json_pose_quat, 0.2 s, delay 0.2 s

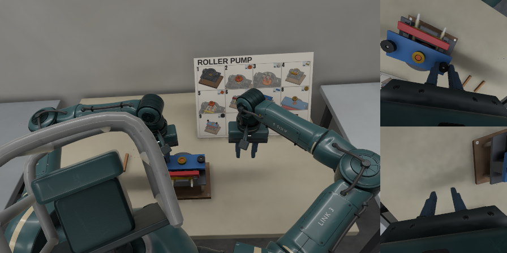R 480 -153 110, 0 0 -100, -21 98 0, 35. L 389 92 124, 0 0 -100, -44 90 0, 22. Base. Camera -113 -195 814, 67 25 -70, 27 -96 -7
{"right": {"position": [0.480, -0.153, 0.110], "rotation": [0.001, -0.107, 0.994, 0.001], "gripper": 0.035}, "left": {"position": [0.389, 0.092, 0.124], "rotation": [0.002, 0.226, -0.974, 0.000], "gripper": 0.022}, "base": [0.000, 0.000, 0.000]}

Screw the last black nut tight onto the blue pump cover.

{"left": {"rotation": [0.002, 0.248, -0.969, 0.000], "gripper": 0.037}}
